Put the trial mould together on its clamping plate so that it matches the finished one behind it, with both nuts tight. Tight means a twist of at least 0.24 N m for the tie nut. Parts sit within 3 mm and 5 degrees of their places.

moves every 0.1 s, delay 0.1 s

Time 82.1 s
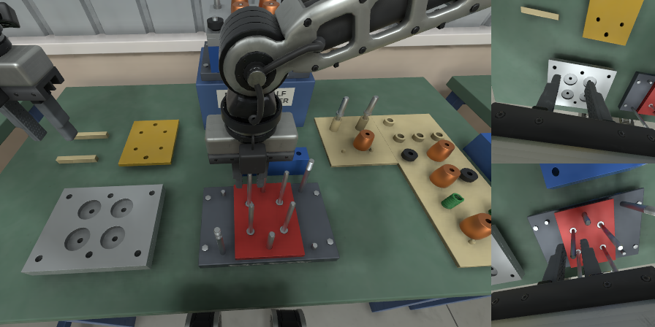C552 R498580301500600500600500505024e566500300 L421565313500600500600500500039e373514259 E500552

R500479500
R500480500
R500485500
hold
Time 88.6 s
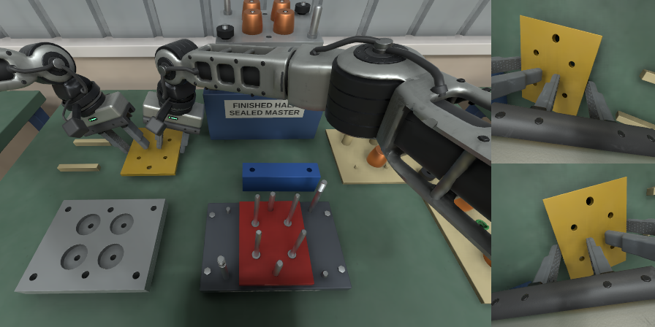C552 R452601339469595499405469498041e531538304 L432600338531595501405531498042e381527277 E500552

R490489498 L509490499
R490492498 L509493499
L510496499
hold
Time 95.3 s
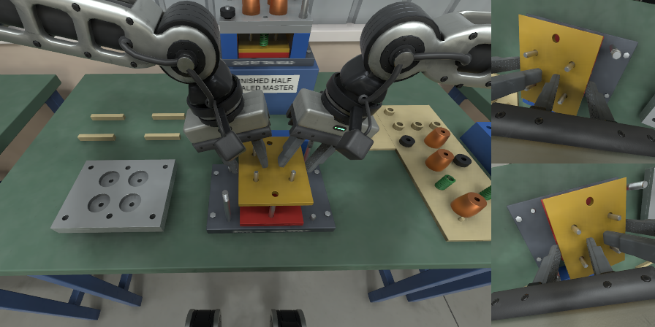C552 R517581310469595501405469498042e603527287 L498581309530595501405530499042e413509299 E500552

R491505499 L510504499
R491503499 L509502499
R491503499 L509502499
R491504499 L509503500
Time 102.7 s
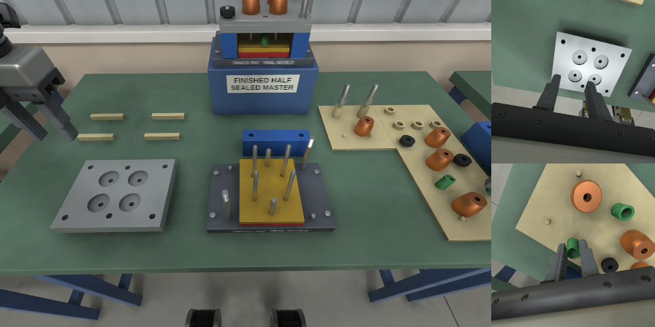C552 R621595309500600500424500565020e626530238 L421565313500600500600500500039e373510258 E500552

R450467494500513500500
R443472493499515500500
R441475493499515500500
R439477493500514501500
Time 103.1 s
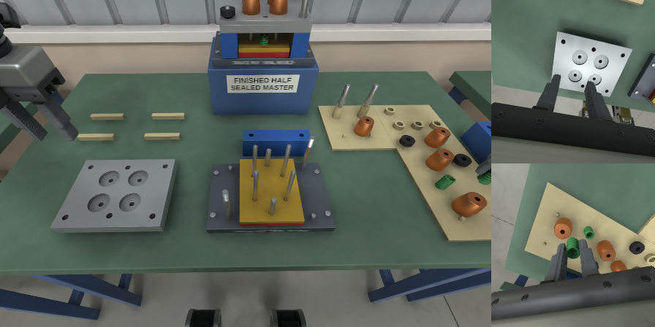C552 R598581307501600500438500578020e626529241 L421565313500600500600500500039e373510259 E500552

R438480493500514501500e495490528 Le500499500
R438481493500514501500
R438482493499514501500
R437485493499513501500
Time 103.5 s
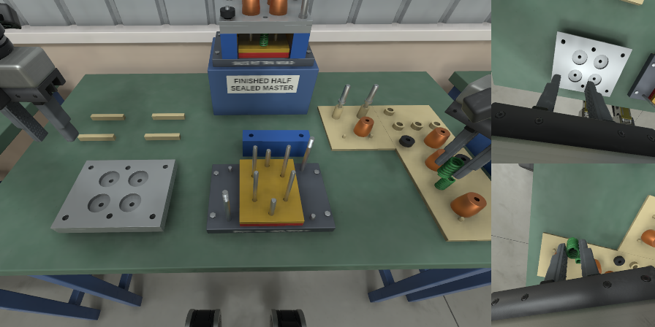C552 R572572303500600501456500590020e623524256 L421566313500600500600500500039e373510258 E500552

R436486493500512501500
R435488492500511501500e469480552
R435491492500510501500e461478552
R435494493499509501500e453480551
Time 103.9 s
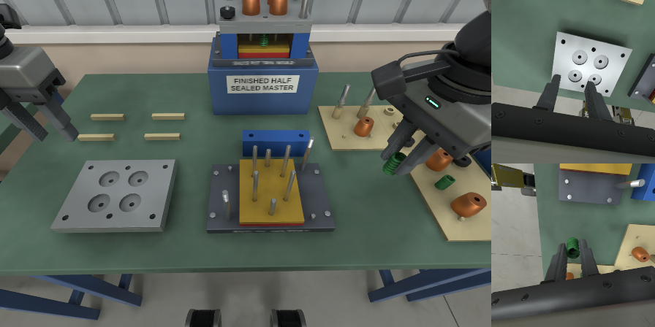C552 R544567300500600501472500596020e610516278 L421566313500600500600500500039e373510258 E500552

R435499493499507501500
R436505493500505501500 L500500500
R444518493
R456528495
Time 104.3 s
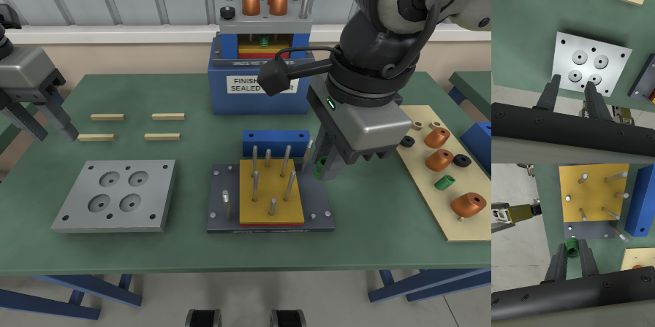C552 R517567297501600500481500598020e587512297 L421566313500600500600500500039e374510258 E500552

R474529497
R490524499
R498516500e498506502
R499508500e499500500
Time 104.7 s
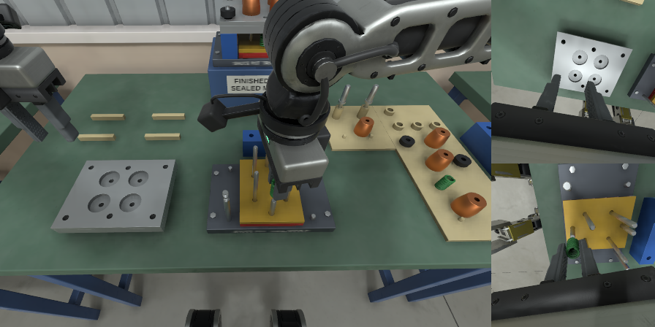C552 R508579296500600500481500598020e580517301 L421566313500600500600500500039e373510258 E500552

R499503500
hold
hold
hold
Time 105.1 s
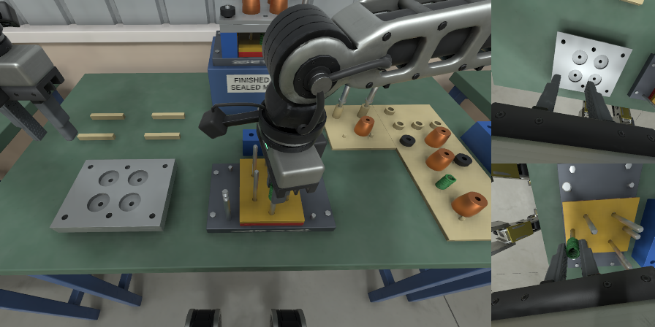C552 R508579296500600500481500598020e580516301 L421565313500600500600500500039e373510258 E500552

R500502500
R501504500
R501504499
R500505500
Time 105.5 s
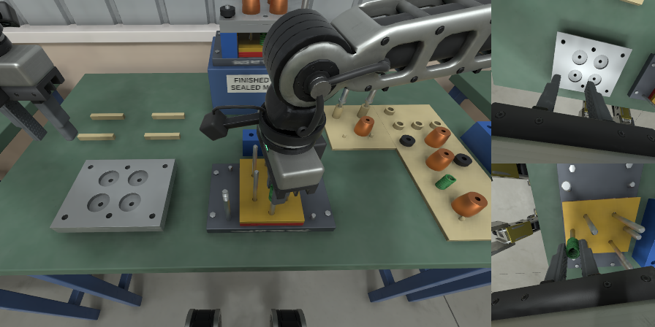C552 R508581296500600500481500598020e580517301 L421565313500600500600500500039e373510258 E500552

R500508500
R500511500
R500517500
R500521500
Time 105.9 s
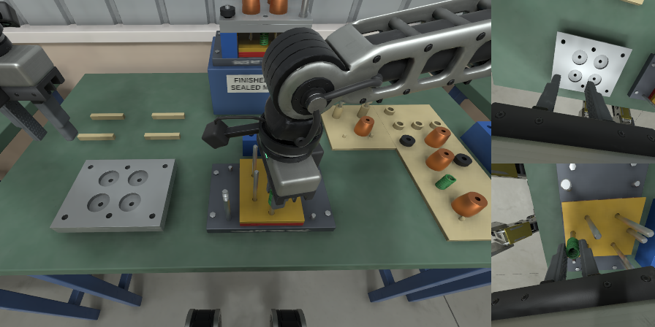C552 R508586296500600500481500598020e579520301 L421565313500600500600500500039e373510258 E500552

R500520500
R500515500
R500510500
R500506500
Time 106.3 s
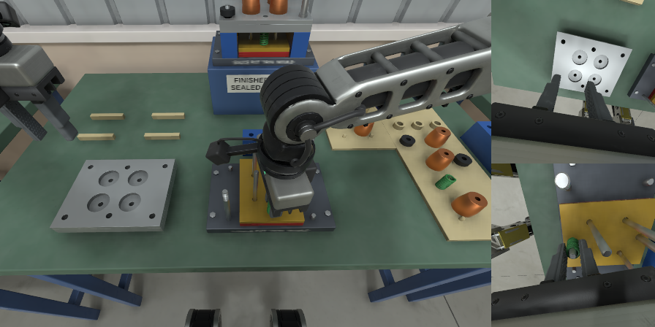C552 R508593296500600500481500598020e579524302 L421565313500600500600500500039e373510258 E500552

R500503500
hold
hold
R500501500500500500512
hold
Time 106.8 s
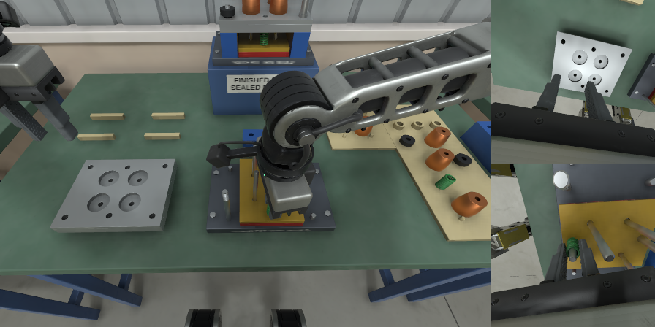C552 R508593296500600500481500598028e579524302 L421565313500600500600500500039e373510258 E500552

hold
hold
R500493500
R500482500
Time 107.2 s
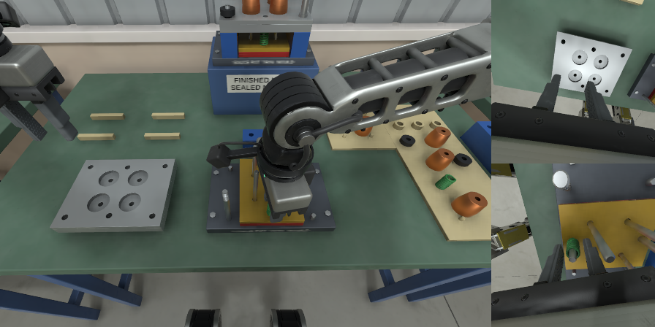C552 R508593296500600500481500598032e579524302 L421565313500600500600500500039e373510258 E500552

R500467500
R500454500
R511455502500506500506
R531468506500517500500e532481480
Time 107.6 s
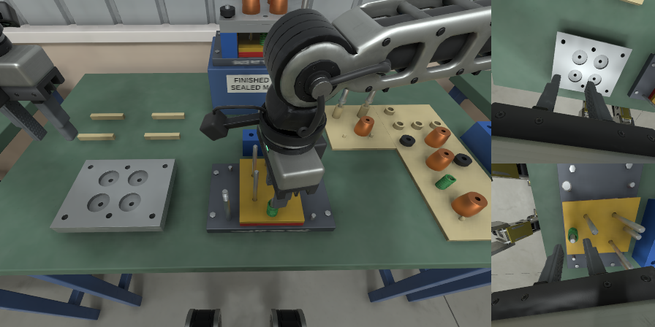C552 R510575296500600501484499599032e582515299 L421565313500600500600500500039e374510258 E500552

R549485510499527500500
R559500512499532500500
R563508513500533499500
R564510513500532499500
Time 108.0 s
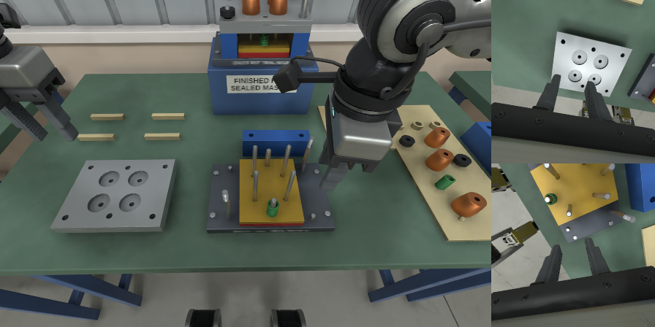C552 R534573301499600500529500596038e604516284 L421565313500600500600500500039e373510258 E500552

R564511513500531500500
R564512514500530499500
R564513514500527499500
R564514513500525499500
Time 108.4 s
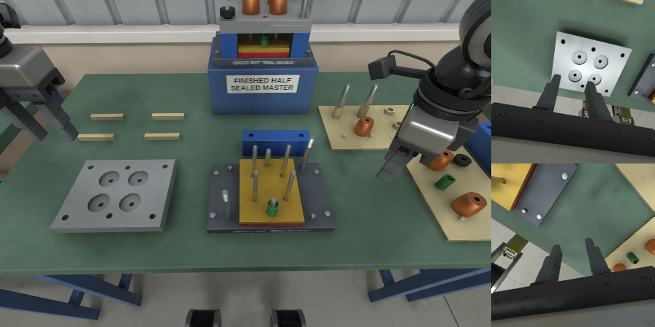C552 R562578307499600500568500574038e620523263 L421565313500600500600500500039e373510258 E500552

R564516513500522499500
R563517514500518499500
R559517513500512499500
R554518511
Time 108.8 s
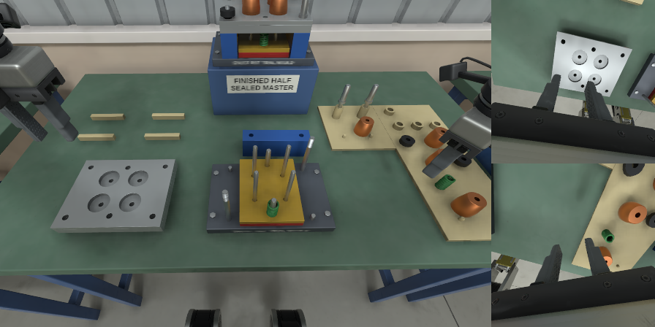C552 R589586312500600500585501552038e624528250 L421565313500600500600500500039e373510258 E500552

R542517509500501499500
R525515506
R511510504
hold
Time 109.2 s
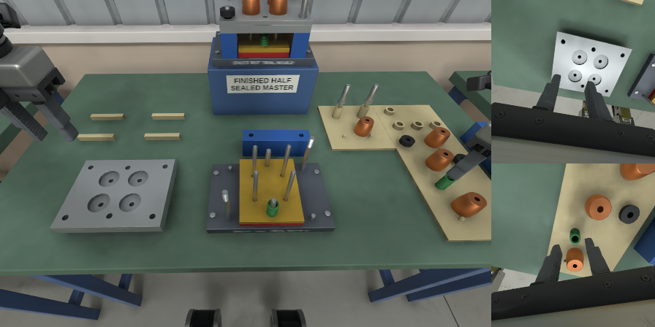C552 R602592315500600499586500551038e625529247 L421565313500600500600500500039e373510258 E500552

R501500501501500500500
R500500500
hold
R499506500
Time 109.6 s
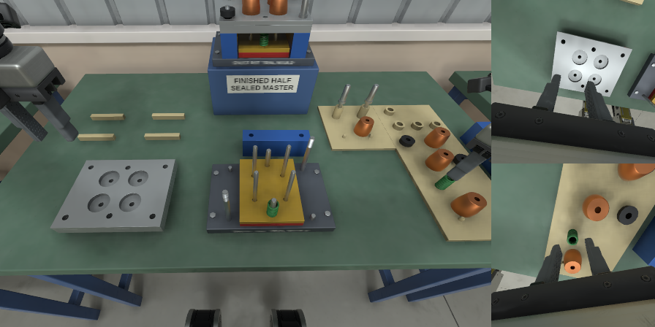C552 R602592315500600500586500551038e625529247 L421565313500600500600500500039e373510258 E500552

R499516500
R500522500e499499505 Le500500500
R500521500
R500514501
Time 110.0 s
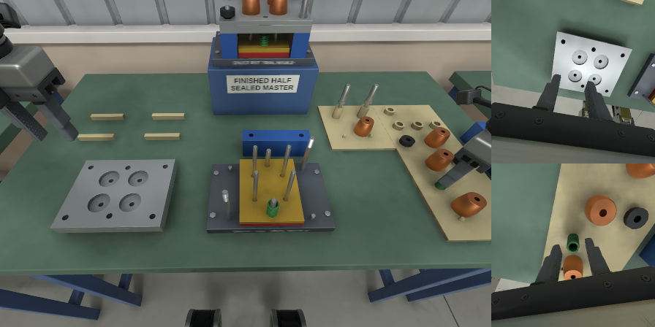C552 R602600315500600500586500551038e625529249 L421565313500600500600500500039e373510258 E500552

R500508500
R500502500500500500462
hold
hold
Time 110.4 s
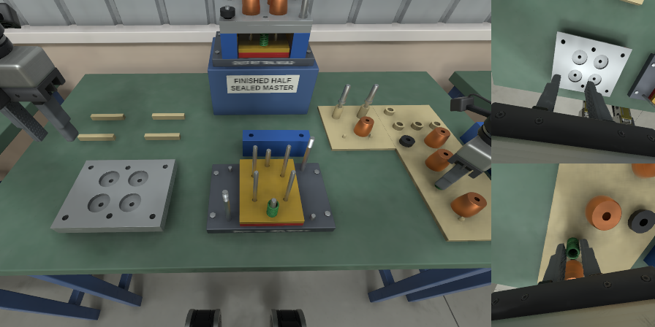C552 R602602315500600500586500551019e625529249 L421565313500600500600500500039e373510258 E500552

hold
R500493500
R499481500
R487471501500502500500
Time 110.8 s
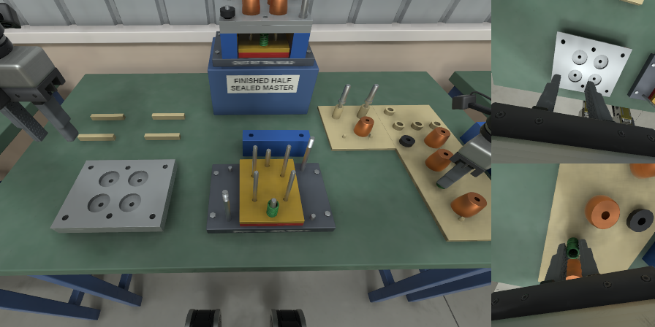C552 R601598315500600500586500551019e625529248 L421565313500600500600500500039e373510258 E500552

R465467503500506500500
R448467505499508500500
R441469506499509500500
R439472506500510500500e486486537
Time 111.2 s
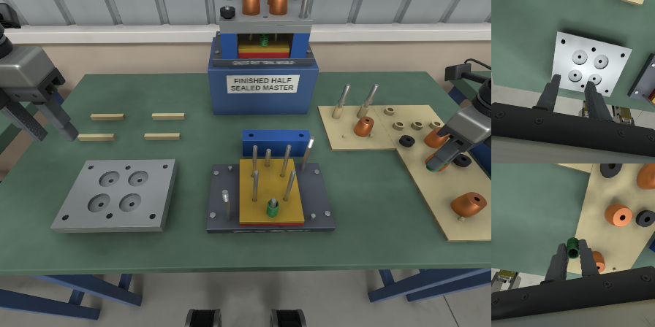C552 R582584317500600500591500542019e622526257 L421565313500600500600500500039e373510258 E500552

R438474506500510500500e481483541
R437475505500510501500e476482542
R436477506500510501500e470481543
R436479506500511500500
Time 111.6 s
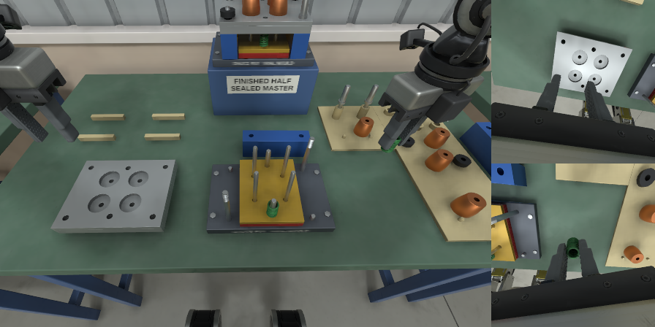C552 R554573319500600500596500527019e611518276 L421566313500600500600500500039e373510258 E500552

R435482506500511500500
R434486506500511501500
R433491506500511501500
R437503505500510501500e450492530
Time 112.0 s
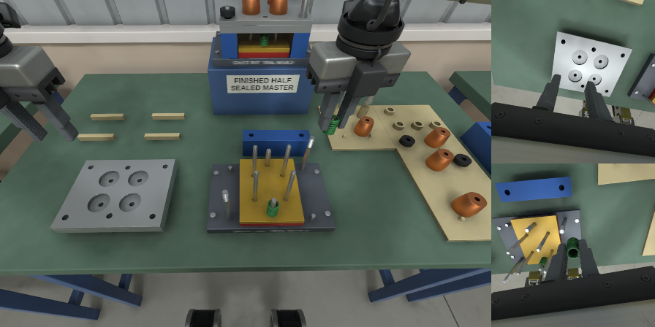C552 R525567322501600500599500511019e591511294 L421565313500600500600500500039e373510258 E500552

R445518505501508501500
R461527504501506501500
R481529502
R496522501500501500500
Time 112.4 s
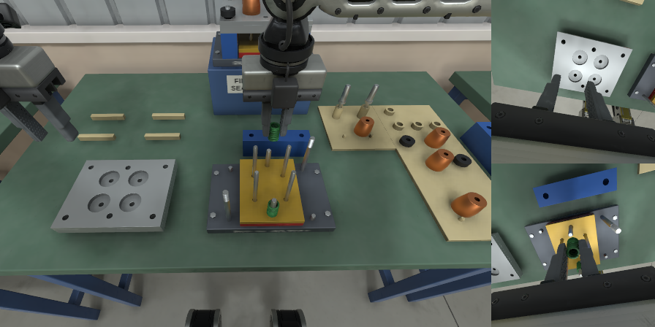C552 R508576323500600500600500502019e576514302 L421565313500600500600500500039e374510258 E500552

R501513501
hold
R500502500
hold
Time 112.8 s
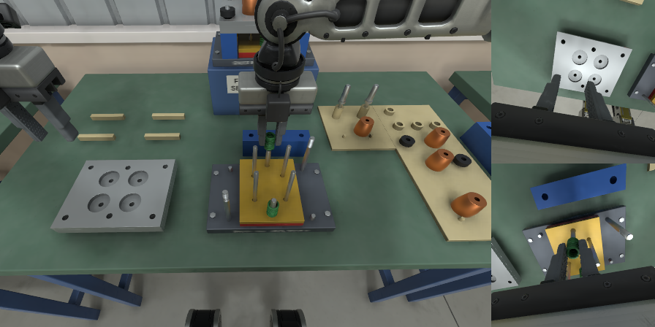C552 R507580324500600500600500502019e576516302 L421565313500600500600500500039e373510258 E500552

R501500500
hold
R500500500
R500502500
R500504500
